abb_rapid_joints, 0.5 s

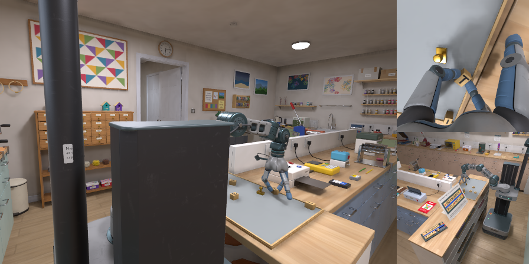R joints 73 25 53 55 0 72 20, 32 -669 37, 0 0 -100, -47 -88 0, 21, tips 0 -20 157, 115 0 146, 0 20 157, -117 0 144. Torso joints 576. Base. Camera -465 185 417, 79 -60 -13, -60 -80 3
MoveAbsJ [73.3,25.3,53.4,54.9,-0.4,71.5,20.1], vmax, fine, tool0;
g_MoveTo 20.9;
Set_thumb [0.0,-19.6,157.1];
Set_index [115.1,0.0,145.6];
Set_middle [0.0,20.3,157.4];
Set_ring [-116.7,0.0,143.9];
Set_torso [575.6];
Set_base [0.0,0.0,0.0];

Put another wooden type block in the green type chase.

MoveAbsJ [71.5,27.2,44.9,58.6,-1.1,76.8,19.4], vmax, fine, tool0;
g_MoveTo 5.9;
Set_thumb [0.0,-17.7,156.5];
Set_index [114.5,0.0,145.9];
Set_middle [0.0,16.8,155.9];
Set_ring [-113.8,0.0,146.2];
Set_base [-0.1,0.0,0.0];
